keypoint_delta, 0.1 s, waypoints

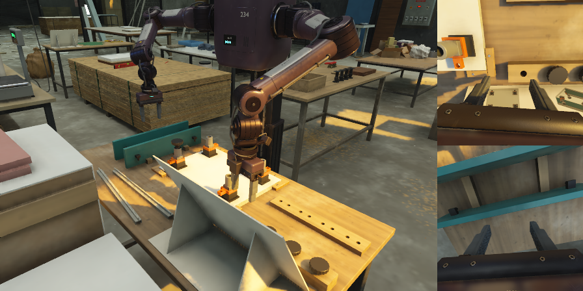R -309 475 1343, 0 100 0, -83 0 -56, 68. L 79 503 769, 0 100 1, 59 0 -81, 68. Base. Camera 625, 0 42 91, 100 -1 0

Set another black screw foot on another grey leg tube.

R499500500501499500501500501 L544513436506499503496500495 B500500500
